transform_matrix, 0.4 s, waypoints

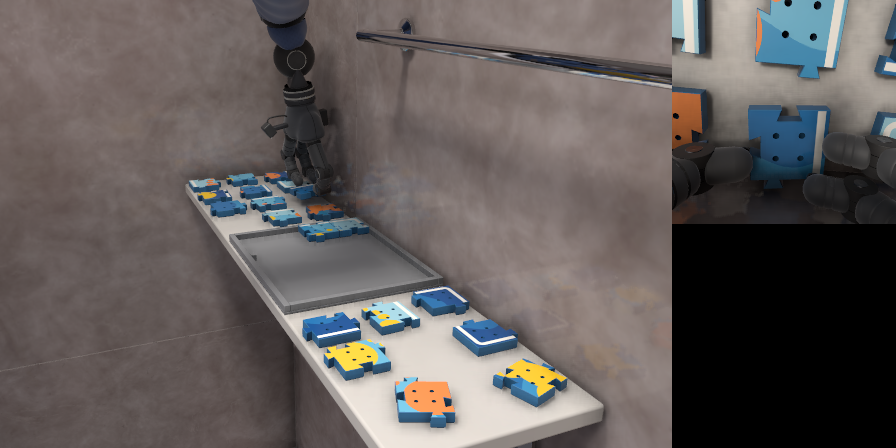R 844 144 30, 15 6 -99, -6 100 5, 40, tips 0 -33 159, 15 35 162, -15 24 158. Base. Camera 393 -1073 403, 36 87 -33, 92 -38 0
matrix: -0.987 -0.061 0.147 0.844 -0.053 0.997 0.059 0.144 -0.150 0.050 -0.987 0.030; gripper: 0.040; thumb: 0.000 -0.033 0.159; index: 0.015 0.035 0.162; middle: -0.015 0.024 0.158
base: 0.000 0.000 0.000

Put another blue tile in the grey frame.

matrix: -0.989 -0.050 0.139 0.843 -0.041 0.997 0.067 0.144 -0.142 0.060 -0.988 0.037; gripper: 0.025; thumb: 0.000 -0.023 0.155; index: 0.015 0.021 0.157
base: -0.001 0.000 0.000
